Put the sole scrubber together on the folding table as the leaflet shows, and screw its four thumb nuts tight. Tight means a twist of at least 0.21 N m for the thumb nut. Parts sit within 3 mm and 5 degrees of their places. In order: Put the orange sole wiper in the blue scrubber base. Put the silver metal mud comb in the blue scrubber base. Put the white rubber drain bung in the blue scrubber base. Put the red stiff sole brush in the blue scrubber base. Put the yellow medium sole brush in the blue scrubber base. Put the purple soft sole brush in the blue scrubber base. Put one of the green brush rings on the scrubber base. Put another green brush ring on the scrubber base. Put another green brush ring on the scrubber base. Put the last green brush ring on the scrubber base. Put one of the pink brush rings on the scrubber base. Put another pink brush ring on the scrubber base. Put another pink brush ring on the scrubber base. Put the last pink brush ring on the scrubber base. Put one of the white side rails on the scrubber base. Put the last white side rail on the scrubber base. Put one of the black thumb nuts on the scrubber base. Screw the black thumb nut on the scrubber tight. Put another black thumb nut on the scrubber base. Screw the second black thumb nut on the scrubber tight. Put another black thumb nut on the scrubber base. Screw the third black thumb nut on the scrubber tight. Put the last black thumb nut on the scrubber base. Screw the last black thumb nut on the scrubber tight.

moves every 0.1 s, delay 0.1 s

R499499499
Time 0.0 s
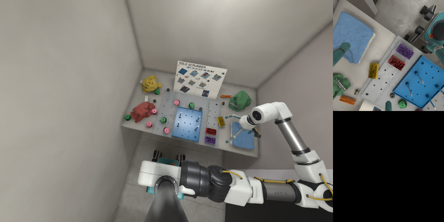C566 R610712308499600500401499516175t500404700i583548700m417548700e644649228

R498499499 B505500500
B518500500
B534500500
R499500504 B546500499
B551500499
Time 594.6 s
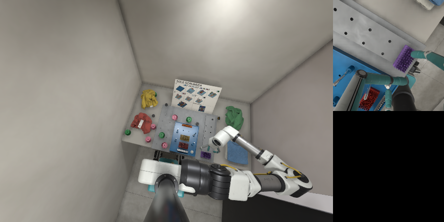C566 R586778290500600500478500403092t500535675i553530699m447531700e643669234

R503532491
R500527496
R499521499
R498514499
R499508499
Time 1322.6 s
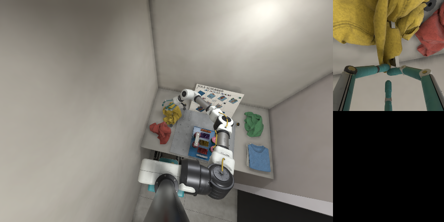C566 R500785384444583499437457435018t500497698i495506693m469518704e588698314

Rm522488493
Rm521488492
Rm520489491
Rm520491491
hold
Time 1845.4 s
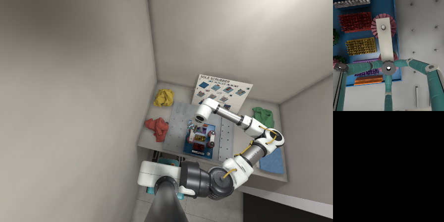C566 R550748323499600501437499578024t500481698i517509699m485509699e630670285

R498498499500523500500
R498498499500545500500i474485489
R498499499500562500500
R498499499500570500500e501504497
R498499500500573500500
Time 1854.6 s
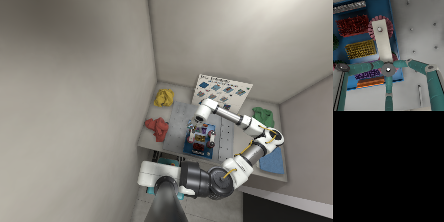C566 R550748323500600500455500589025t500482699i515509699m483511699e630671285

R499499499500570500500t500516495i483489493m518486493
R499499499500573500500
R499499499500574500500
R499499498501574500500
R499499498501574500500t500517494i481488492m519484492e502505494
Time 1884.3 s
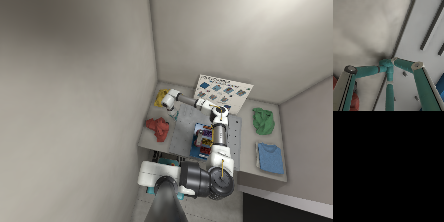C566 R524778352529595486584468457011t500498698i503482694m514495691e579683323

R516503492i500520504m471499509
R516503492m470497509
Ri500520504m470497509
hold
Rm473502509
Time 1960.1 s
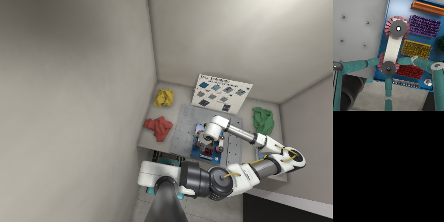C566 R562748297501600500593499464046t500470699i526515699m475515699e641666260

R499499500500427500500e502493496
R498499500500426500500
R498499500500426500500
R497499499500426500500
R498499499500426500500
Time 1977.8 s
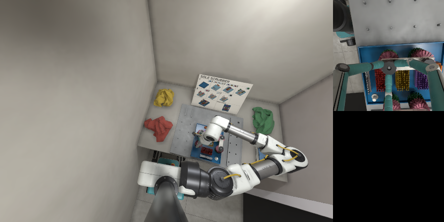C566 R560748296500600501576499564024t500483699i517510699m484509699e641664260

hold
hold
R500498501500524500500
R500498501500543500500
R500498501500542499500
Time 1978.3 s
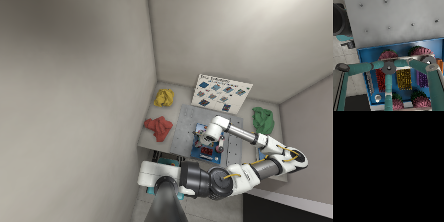C566 R561748297500600501588500548024t500482699i518510699m485509699e642664260

R500498501500527499500
Ri472487488
hold
hold
hold
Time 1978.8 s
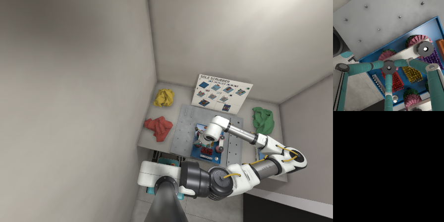C566 R561748297501600500596499526024t500482699i518509699m485509699e641665260

R500498501501523500500e502496494
R500499501501542500500
R500499501500542500500
hold
R501498501500511499500
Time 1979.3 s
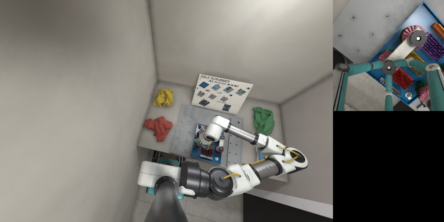C566 R562747297500600500599500489024t500482699i518509699m485510699e642664260

Rt501520493i471489488m523485490
hold
hold
hold
R501498501500524500500
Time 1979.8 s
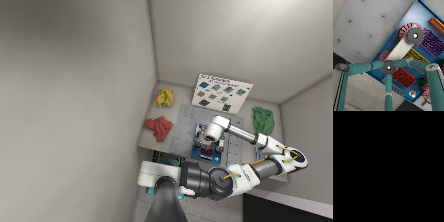C566 R562747297501600500599499486024t500482699i517509699m485509699e642664260

R501498501500543500500
R501498501501543499500
R501498501501527499500
hold
hold
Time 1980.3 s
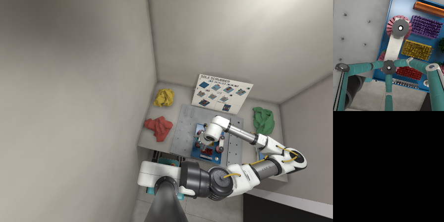C566 R562747297501600500585499447024t500482699i518509699m485510699e642665259

hold
Rt501520493i471490488m522484490
R501498500500513499500
R501498500500535499500e501497494
R501498500500544499500
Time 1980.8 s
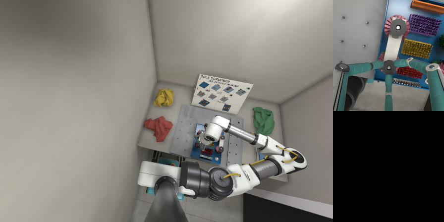C566 R562747296501600500578499437024t500482699i518509699m485510699e642666259

R502498500500534500500
hold
hold
R502498500500503499500t501520493i470491488m521482490
hold
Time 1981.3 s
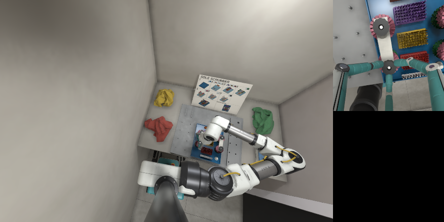C566 R563749297500600499556500417024t500482699i518509699m485510699e642667259

hold
Rt501520493i469492488
R502498500500504499500t501520494m521482490
R502498500500524499500t501520494
R501498500500542499500t501520494
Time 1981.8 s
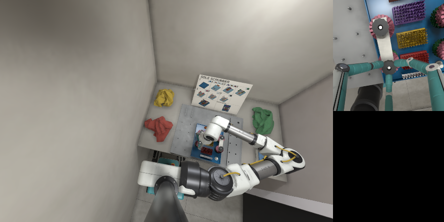C566 R563749297500600499551499414024t500482699i518509699m485510699e642667259

R501498499501541499500t501520493m521481490
R501498499501527499500t501520493
Rt501520493i469492488
Rt501520493m520481490
Rt501520493i469493488m520480490
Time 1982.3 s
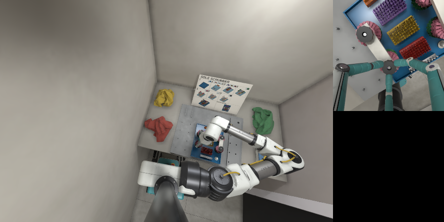C566 R563749296500600500518500402024t500482699i518509699m485510699e642668259

Rt501520493
R502498499500513500500t502520493
R502498499500535500500t502520493i468493488e502497496
R501499499500544500500t502520493m519480490
R501498499499535499500t502520493
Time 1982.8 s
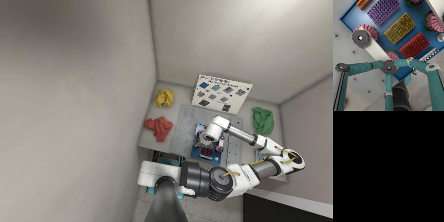C566 R563748296500600500498500400024t500482699i518509699m485510699e642667258

R501498498t502519494i468494488m519479490
Rt502519494
Rt502519494m518478490
Rt502519494i467495488
R501499498500504500500t502519494
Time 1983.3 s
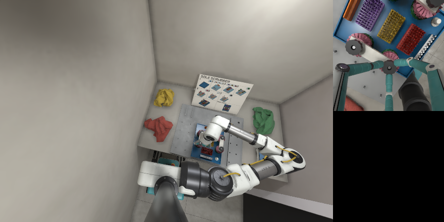C566 R563747295500600499476499403024t500482699i518509699m486510699e642666259

R501498498500513500500t502519493
R501498498500522500500t502519493
R501498497500521499500t502519493i466496487
Rt502519494m517477490
R501498497500507499500t502519494
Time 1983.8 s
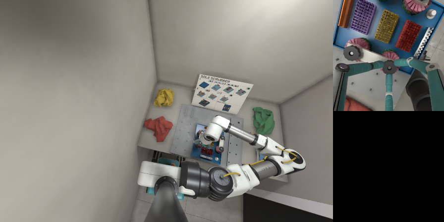C566 R563747295500600500459499409024t500483699i518509699m486510699e642667258

Rt502519493
Rt502519493
Rt502519493i466497487
Rt501510497i483496495m509489496
Rt500500501i500499500m501500500
Rt500499500i501501500m499500500
Rt500499500m498501500
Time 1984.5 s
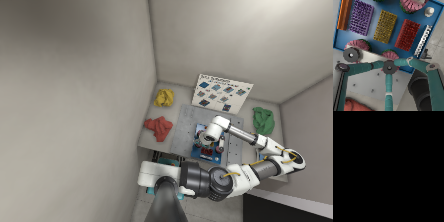C566 R563747295500600500456500410025t500482699i520508699m485510699e642667258

Rt500499499i501502500
Rt500499499i503502500m499501499
Rt500491499i507505500m493504499
Rt500490500m491505499
Rt500493500i503503500m493503500
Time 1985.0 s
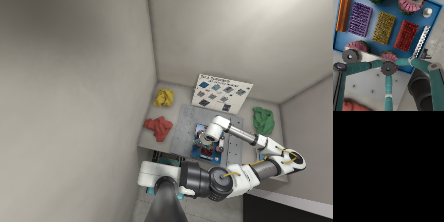C566 R563747295500600499455500411040t500474699i524513699m478513699e641667258

hold
Rm500499501
hold
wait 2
R498488500t500500501
R498476500
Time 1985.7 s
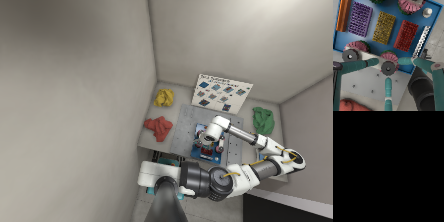C566 R563746295500600499455500410047t500470699i526514699m474515700e641667259

R498467500
R498466499
R499475499
R499485499
R499494499
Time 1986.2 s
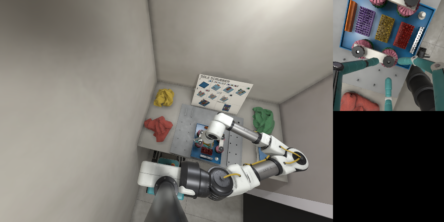C566 R563736295500600500455500410047t500470700i526514699m474515700e642664259

hold
hold
R504494502t500498500i502502501m498501500
R510488505t500492500i507505501m493504500
R518481508t500487500i512507500m489507500
R524476511t500484500i514508500m486509500
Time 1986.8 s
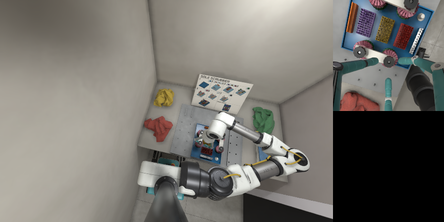C566 R565733296500600499456500410057t500465700i530517700m470517700e642661256

R529470514t500483500i515509500m485509500
R534466516t500483500i515509500m484509500
R540468516t500483500i516509500m484509500
R545474514t500485500i514508500m486508500
R549482511
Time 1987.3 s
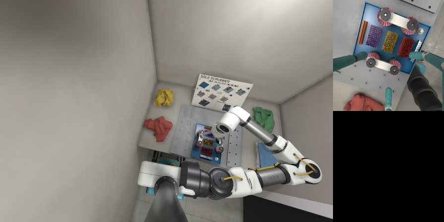C566 R577723301500600499456499410106t500440700i551530700m448530700e644656247

R552489507i504502499
R554493504
R554494503
R554495503
R554496504
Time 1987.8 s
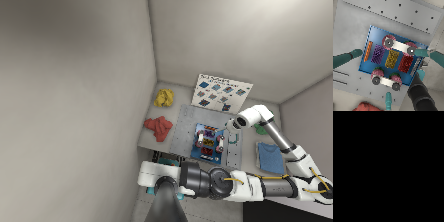C566 R600718305500600499455499410126t500431700i560535699m440535700e644651229

R555496504
R555495503
R555494503
R554494504
R550495504
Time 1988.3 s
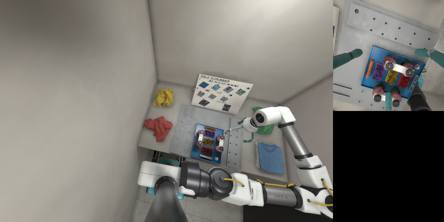C566 R620717307500600499456499410126t500431700i560535699m440535700e643648222

R545496504
R537496503
R531496502
R523497501
R517497500
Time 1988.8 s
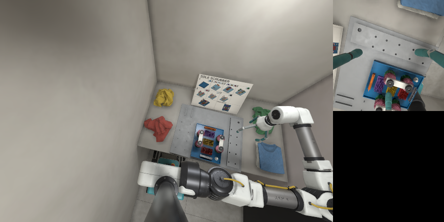C566 R639715308500600499456499410126t500431700i560535699m440535700e643648220

R510498500
hold
hold
hold
hold
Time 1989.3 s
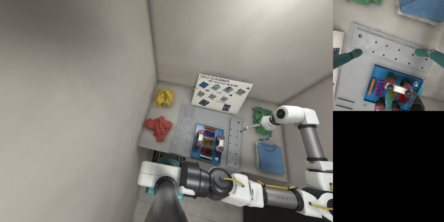C566 R643715309500600499455500410126t500431700i560535699m440535700e643647220

hold
hold
hold
hold
hold
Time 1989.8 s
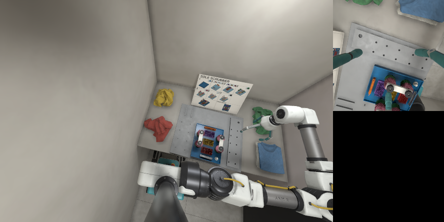C566 R643715309500600499455500410126t500431700i560535699m440535700e643647220

hold
hold
hold
hold
hold
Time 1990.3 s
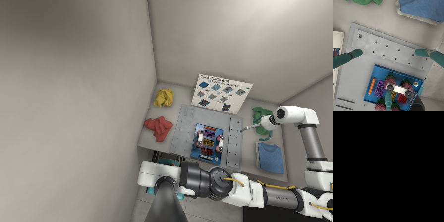C566 R643715309500600499455500410126t500431700i560535699m440535700e643647220

done
